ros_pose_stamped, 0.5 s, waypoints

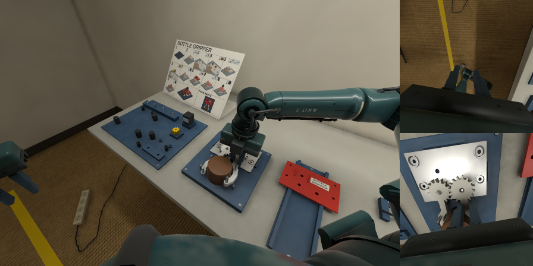R 369 -232 878, 0 0 -100, -75 -66 0, 13. L 399 309 937, 0 0 -100, 36 -93 0, 32. Base. Head -18 42. Camera 109 -26 1278, 71 -23 -67, -31 -95 0
right_pose: {position: {x: 0.3692, y: -0.2320, z: 0.8781}, orientation: {x: -0.911, y: 0.412, z: 0.002, w: 0.001}}
right_gripper: {position: 0.0129}
left_pose: {position: {x: 0.3995, y: 0.3089, z: 0.9374}, orientation: {x: -0.983, y: -0.182, z: 0.001, w: 0.001}}
left_gripper: {position: 0.0324}
base: {forward: 0.0000, left: 0.0000, turn_left: 0.000}
head: {pan: -0.314, tilt: 0.733}

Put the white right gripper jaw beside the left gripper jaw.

right_pose: {position: {x: 0.3693, y: -0.2320, z: 0.8753}, orientation: {x: -0.911, y: 0.412, z: 0.002, w: 0.001}}
right_gripper: {position: 0.0000}
head: {pan: -0.312, tilt: 0.733}
